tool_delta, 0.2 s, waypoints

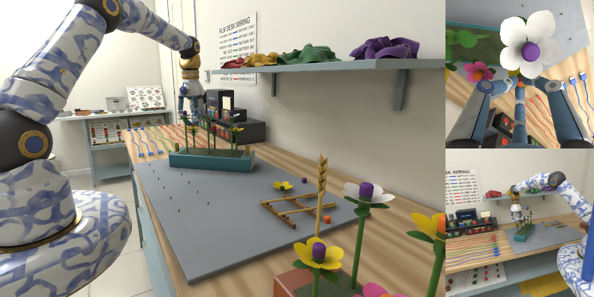R -111 162 919, 0 100 -1, -77 0 63, 9, tips 0 -12 146, 12 7 146, -10 6 146. Base. Camera 323, -1 28 96, 100 3 0

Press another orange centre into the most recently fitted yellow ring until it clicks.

R500500505500500500491t500507497i491495495m509496496 B500500500
